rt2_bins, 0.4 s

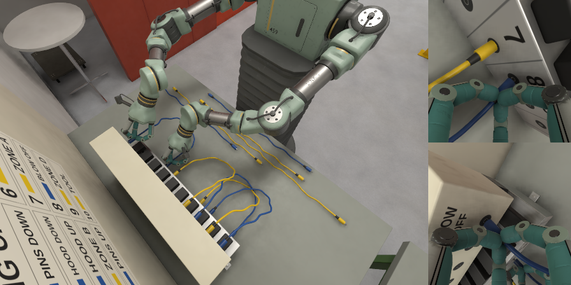R 720 -153 190, 64 0 -77, -77 0 -64, 2, tips 0 -6 129, 11 4 134, -9 5 134. L 671 -51 55, 64 0 -77, 77 -1 64, 3, tips 0 6 129, 10 -4 134, -10 -4 133. Base. Camera 762 331 839, -31 -36 -88, -71 70 -3

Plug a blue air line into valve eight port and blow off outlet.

0 137 128 128 128 128 128 255 128 131 125 124 126 122 133 125 123 136 129 128 128 128 128 255 128 125 126 123 130 123 133 130 123 128 128 128
